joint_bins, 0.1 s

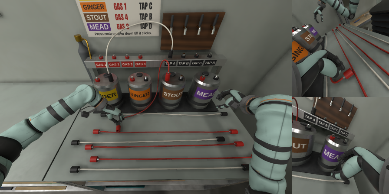R joints 30 27 20 131 64 -118 75, 535 -339 171, 35 27 -90, 89 -40 23, 34, tips 13 16 105, 17 63 106, 3 63 105. L joints 57 52 -42 91 128 -89 -13, 502 132 50, -27 -3 -96, -12 99 0, 0, tips 12 -47 96, 17 -39 98, 4 -39 95. Torso joints 174. Base. Head 0 32. Camera 215 -19 532, 70 1 -71, 0 -100 -1

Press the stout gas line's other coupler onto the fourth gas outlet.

128 128 128 128 128 128 128 109 128 128 128 128 128 128 128 128 128 128 128 128 128 128 128 128 205 128 133 128 128 123 128 128 123 128 128 128 128 128 128 128
